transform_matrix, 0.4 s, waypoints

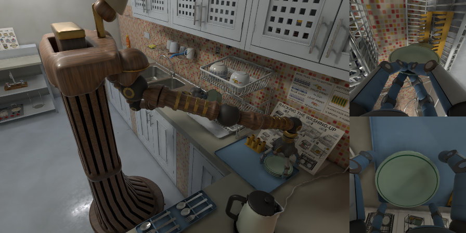R 786 -655 52, -1 0 -100, 62 78 0, 180, tips 0 -100 179, 100 0 179, 0 99 179, -99 0 179. L 741 15 226, 93 19 -31, -11 -68 -73, 5, tips 0 12 178, 11 1 178, -1 -13 178, -12 -1 179. Base. Camera -224 -1110 980, 44 72 -54, 85 -52 0
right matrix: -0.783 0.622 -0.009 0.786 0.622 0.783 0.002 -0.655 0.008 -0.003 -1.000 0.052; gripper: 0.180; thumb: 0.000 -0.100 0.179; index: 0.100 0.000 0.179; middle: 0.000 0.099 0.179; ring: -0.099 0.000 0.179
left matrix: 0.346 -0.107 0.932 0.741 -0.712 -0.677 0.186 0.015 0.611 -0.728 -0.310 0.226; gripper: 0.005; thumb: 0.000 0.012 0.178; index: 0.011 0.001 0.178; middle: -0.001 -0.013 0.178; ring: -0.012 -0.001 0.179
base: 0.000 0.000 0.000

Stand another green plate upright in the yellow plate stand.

right matrix: -0.789 0.614 0.000 0.786 0.614 0.789 0.009 -0.655 0.006 0.007 -1.000 0.045; gripper: 0.173; thumb: 0.000 -0.095 0.179; index: 0.096 0.000 0.179; middle: 0.000 0.095 0.179; ring: -0.095 0.000 0.179
left matrix: 0.351 -0.093 0.932 0.811 -0.720 -0.663 0.205 0.024 0.599 -0.743 -0.300 0.218; gripper: 0.000; thumb: 0.001 -0.003 0.169; index: -0.004 -0.006 0.169; middle: 0.004 0.010 0.163; ring: 0.010 0.006 0.165
